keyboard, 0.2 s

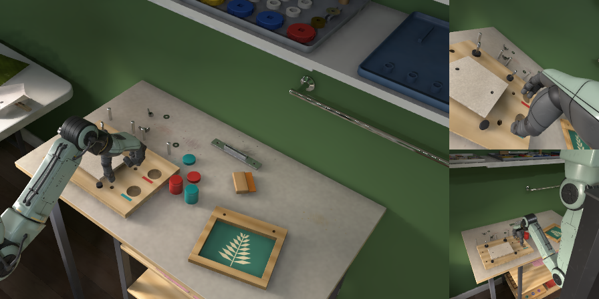R -240 1059 1015, 4 100 -1, 62 -2 78, 74, tips 19 10 149, 31 103 151, 8 103 150, -13 48 80. Base. Camera 1148, 4 69 72, 100 -5 0

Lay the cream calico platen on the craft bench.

> a31 w32 z19 thumb 0 -7 0 index 0 8 0 middle 0 7 0
